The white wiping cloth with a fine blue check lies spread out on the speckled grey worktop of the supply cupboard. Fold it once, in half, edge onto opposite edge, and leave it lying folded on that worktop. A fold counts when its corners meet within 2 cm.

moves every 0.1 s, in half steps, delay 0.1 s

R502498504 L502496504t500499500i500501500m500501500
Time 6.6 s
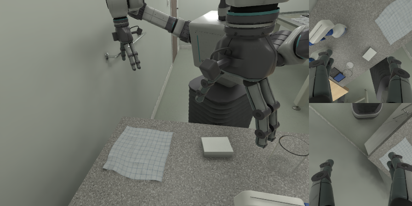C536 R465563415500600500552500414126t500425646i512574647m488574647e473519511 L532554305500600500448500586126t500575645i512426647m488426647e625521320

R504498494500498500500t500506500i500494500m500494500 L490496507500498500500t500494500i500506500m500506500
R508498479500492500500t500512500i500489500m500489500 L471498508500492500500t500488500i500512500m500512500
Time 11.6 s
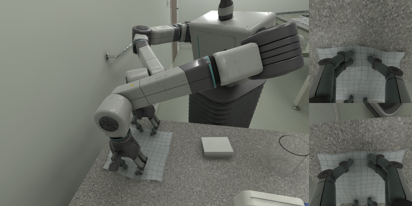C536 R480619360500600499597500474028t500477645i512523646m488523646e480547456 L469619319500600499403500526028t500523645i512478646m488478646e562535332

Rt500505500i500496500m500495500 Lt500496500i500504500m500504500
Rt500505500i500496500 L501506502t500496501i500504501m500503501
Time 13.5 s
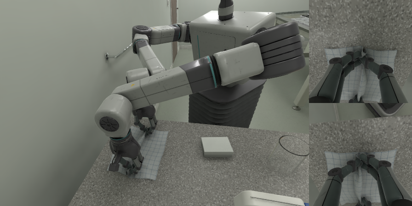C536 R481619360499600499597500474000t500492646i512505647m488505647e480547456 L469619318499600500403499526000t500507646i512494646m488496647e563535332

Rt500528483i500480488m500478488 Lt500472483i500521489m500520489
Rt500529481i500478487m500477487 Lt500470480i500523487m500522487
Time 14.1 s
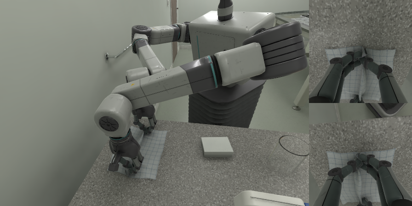C536 R480616360497600501597503474000t500494645i512505646m488504646e480545456 L469616318497600501404497526000t500505645i512496646m488496646e565534331

R500422504502500510500e516460491 L498422505502498510500
R494422507505500511500 L494422507502498510500e504478505
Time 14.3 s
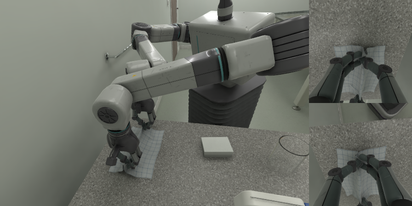C536 R479607360493600501596507474000t500494645i512505646m488504646e481540457 L468607319493600502404493526000t500505645i512496646m488496646e568530330

R492434506504500509500 L491434504503500507500e496480511
R491456504502500505500 L491456504502500505500e494494507
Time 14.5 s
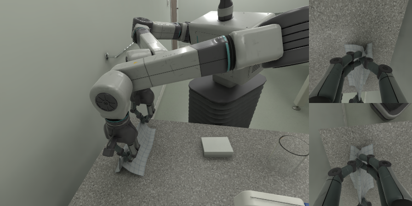C536 R479600361490599503596511474000t500494645i512505646m488504646e482537456 L468600319490599503404490525000t500505645i512496646m488496646e569527331

R493470503 L493470503502500504500
L500490504
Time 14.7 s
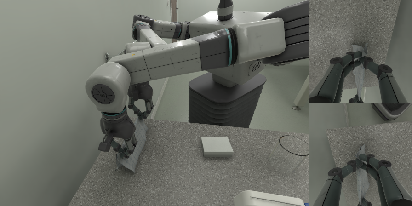C536 R478597361489599504596512474000t500494645i512505646m488504646e483535456 L466597319488599503404488525000t500505645i512496646m488496646e569527331

R499496503
L502498504
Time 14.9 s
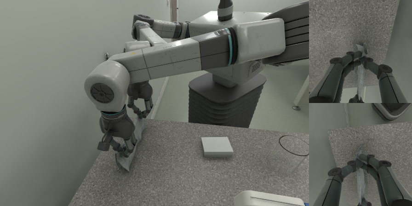C536 R477596361489599504596512474000t500494645i512505646m488504646e483535456 L466596319488599504404488525000t500505645i512496646m488496646e569526331

hold
hold
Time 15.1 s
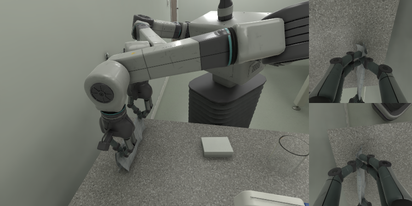C536 R477596361489599504596512474000t500494645i512505646m488504646e483535456 L466596319488599504404488525000t500505645i512496646m488496646e569526331

hold
L502496505
hold
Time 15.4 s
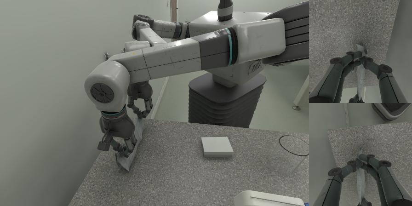C536 R477597361489599504596512474000t500494645i512505646m488504646e483535456 L466596319488599504404488525000t500505645i512496646m488496646e569526331

hold
hold
hold
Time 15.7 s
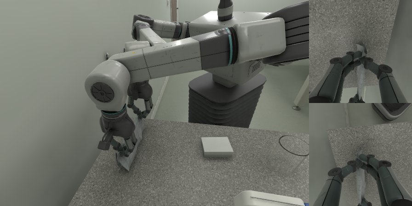C536 R477597361489599504596512474000t500494645i512505646m488504646e483535456 L467596320488599504404488525000t500505645i512496646m488496646e569526331

hold
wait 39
R513504501501500506500 L515502500500500504500
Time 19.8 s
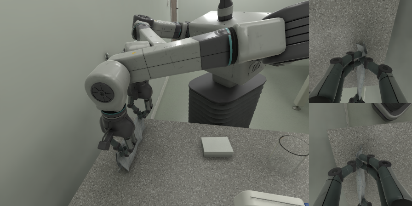C536 R477597361489599504596512474000t500494645i512505646m488504646e483535456 L466596320488599504404488525000t500505645i512496646m488496646e569526331

R529510496502500510500 L531510495502500510500
R549520492503500516500 L547520488503500516500e561492469
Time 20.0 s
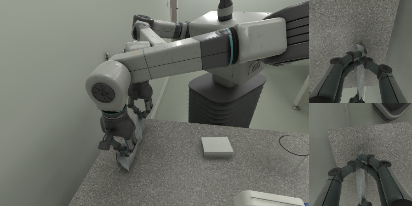C536 R479598361486599504596514474000t500494645i512505646m488504646e484535454 L468597319486599504404486525000t500505645i512496646m488496646e574526328

R557528490504500520500 L555528486504500520500e570486471
R557532490505498522500 L558530488504500520500e569490474
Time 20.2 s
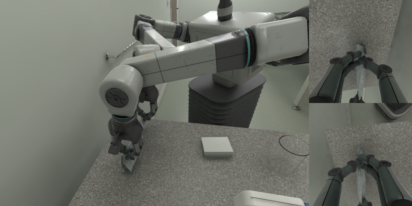C536 R484600359480598506594521475000t500494645i512505646m488504646e487534451 L473600317480598505405479525000t500505645i512496646m488496646e583524324

R554536489505500522500 L556536488504500520500e571502473
R552536490504500520500 L552538490504500520500e569512474
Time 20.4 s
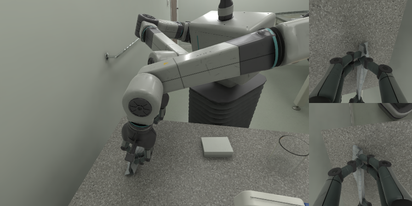C536 R491604357471596508592530476000t500494645i512505646m488504646e492535447 L480604316472596507407471525000t500505645i512496646m488496646e592523321

R552540490504500520500 L552542490506500519500e567522475
R547540492504500518500 L546538491506500519500
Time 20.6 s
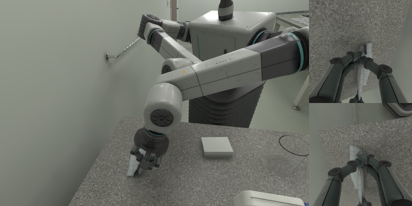C536 R496609356464593510590537476000t500494645i512504646m488504646e496537442 L485609314465593509410464524000t500505645i512496646m488496646e600525318

R539532494503500516500t500527482i500479488 L538532492503500516500t500472482i500522488m500521488
R527526497501500513500t500519488i500486492m500486492 L529526496503500512500t500481488i500514492m500514492
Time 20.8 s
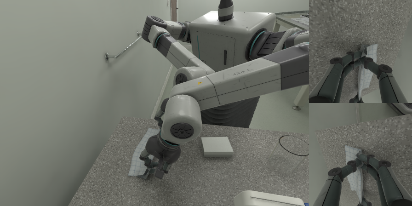C536 R501613355458590511587543477000t500494645i512504646m488504646e500538438 L490613313458590511413457523000t500505645i512496646m488496646e606528316

R517518499501498508500t500503497i500500498m500501498 L520516500501500508500t500498497i500500498m500499498e526526489
R508508503t500491500i500510500m500511500 L510506502t500510500i500490500m500489500e512520493
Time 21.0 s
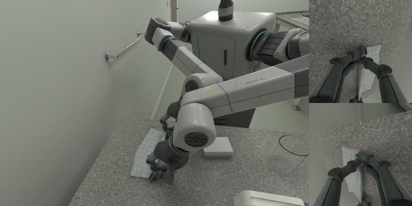C536 R503616354454588512585547477000t500494645i512505646m488504646e502540437 L492616312455588512414453522000t500505645i512495646m488496646e610530315

R503500503501500502500t500488501i500512501m500513501 Lt500513501i500488501m500488501e497508497
Rt500488502i500512502m500512502 L501498502500500500500t500513502i500488502m500488502
